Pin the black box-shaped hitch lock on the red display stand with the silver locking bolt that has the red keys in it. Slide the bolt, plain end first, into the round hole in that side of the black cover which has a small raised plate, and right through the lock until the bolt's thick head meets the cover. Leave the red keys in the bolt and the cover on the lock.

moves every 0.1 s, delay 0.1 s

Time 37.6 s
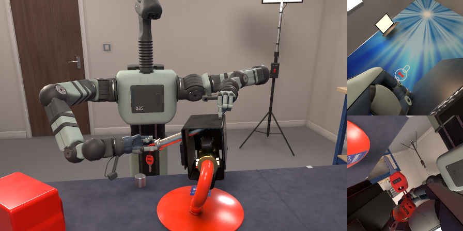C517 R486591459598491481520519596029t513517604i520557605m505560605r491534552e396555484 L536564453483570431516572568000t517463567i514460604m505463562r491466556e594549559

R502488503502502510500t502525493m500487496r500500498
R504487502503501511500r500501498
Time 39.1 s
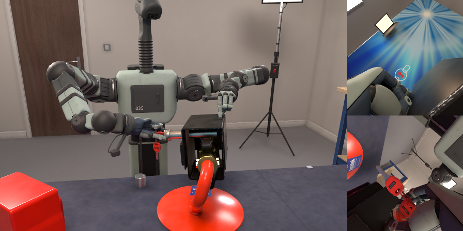C517 R494582458596520479517519597029t513517604i521556605m506560605r491536547e403536487 L536564453483570431516571568000t517463567i514459605m505463562r491466556e594549559

R507500499 Li498502499
R507500499 Li498501499
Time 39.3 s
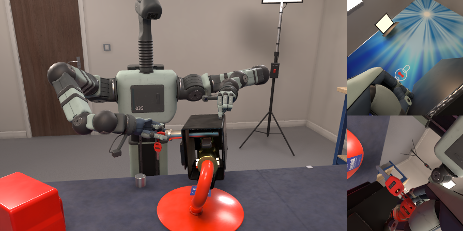C517 R495582458596520480517519597029t513517604i521556605m506560605r491536547e404537487 L536564453483570431516571568000t517463567i514459605m505463562r491466556e594549559

R507500499
R507500499
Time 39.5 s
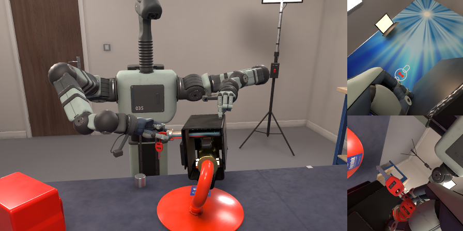C517 R496582458596520480517519597029t513517604i521556605m506560605r491536547e405537486 L536564453483570431516571568000t517463568i514458605m505463562r491466556e594549559

R507500499
R507500499 Li497501499
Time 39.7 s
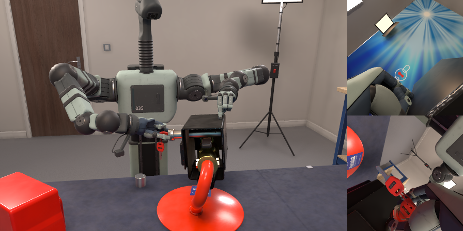C517 R497582458596520480517519597029t513517604i521556605m506560605r491536547e406538486 L536564453483570431516571568000t517463568i514458605m505463562r491466556e594549559

R507500499
R507500498
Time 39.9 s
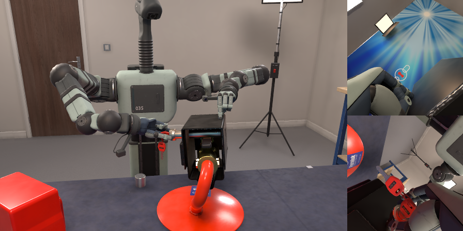C517 R498582458596520480517519597029t513517604i521556605m506560605r491536547e406538486 L536564453483570431516571568000t517463568i514458605m505463562r491466556e594549559

R507500498 Li497501499
R507500499 Li497501499
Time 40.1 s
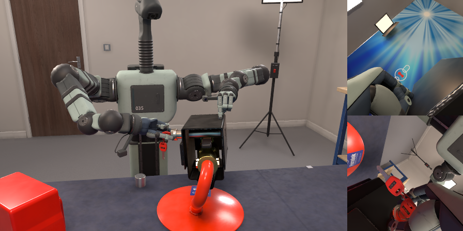C517 R499582457596520480517519597029t513517604i521556605m505560605r491536547e407538486 L536564453483570431516571568000t517463568i514458605m505463562r491466556e594549559

R507500499
Li497500499
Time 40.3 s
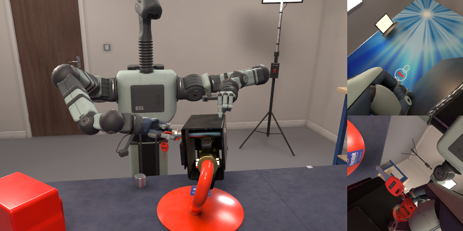C517 R500581457596520480517519597029t513517604i521556605m505560605r491536547e408539485 L536564453483570431516571568000t517463568i514458605m505463562r491466556e594549559

R503500500
R502500500
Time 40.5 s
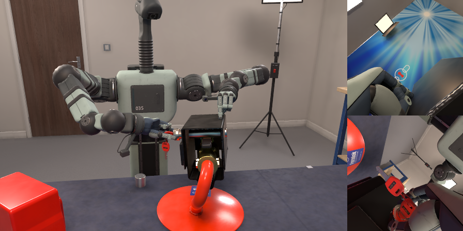C517 R501581457596520480517519597029t513517604i521556605m505560605r491536547e409539485 L536564453483570431516571568000t517463568i514458605m505463562r491466556e594549559

hold
hold
R505500500
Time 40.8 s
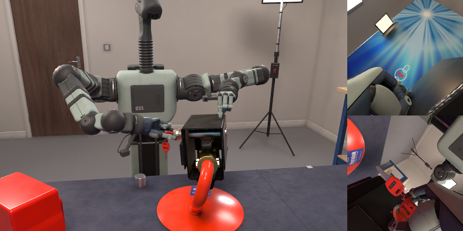C517 R501581457596520480517519597029t513517604i521556605m505560605r491536547e409539485 L536564453483570431516571568000t517463568i514457605m505463562r491466556e594549559

R510499499
R514499498
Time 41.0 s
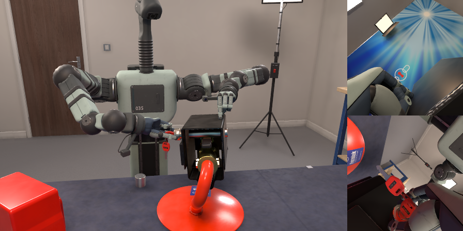C517 R502581457596520480517519597029t513517604i521556605m505560605r491536547e409539485 L536564453483570431516571568000t517463568i514457605m505463562r491466556e594549559

R514498498 L503508499
R511498498 L504508499
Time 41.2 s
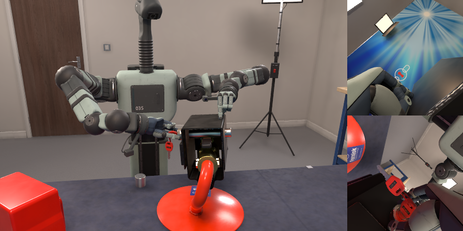C517 R504581456596520480517519597029t513517604i521556605m505560605r491536547e411540485 L536564453483570431516571568000t517463568i514457605m505463562r491466556e594549559

R508498498 L504508498
R507498498 L504508498
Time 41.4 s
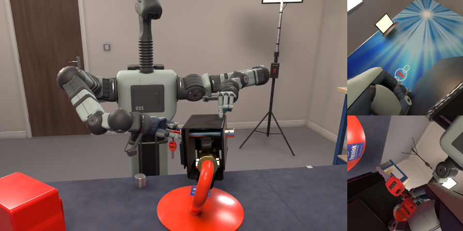C517 R506580456596520480517519597029t513517604i521556606m505561605r491536547e413540484 L537564453483570431516571568000t517463568i514457605m505463562r491466556e594549559

R507498498 L504508498
R507499498 L504508498
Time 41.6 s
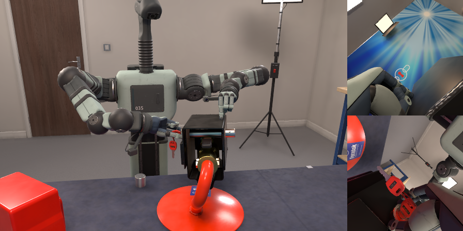C517 R507580456596520479517519597029t514517604i521556606m505561605r491536547e413541484 L537564453483570431516571568000t517463568i514457605m505463562r491466556e594550559

hold
hold
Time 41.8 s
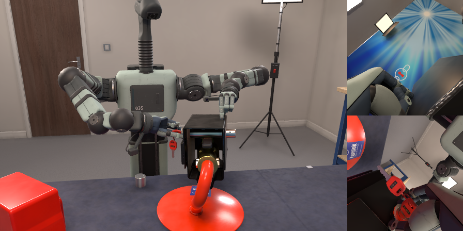C517 R507580456596520480517519597029t514517604i521556605m505561605r491536547e414541484 L537565453483570431516571568000t517463568i514458605m505463562r491466556e595550559

Rt502523494
R503500499t501511498i499494499m500494499 Li497499499
R500500500t499500500i500501500m500500501
R495500501t500499500m500501500
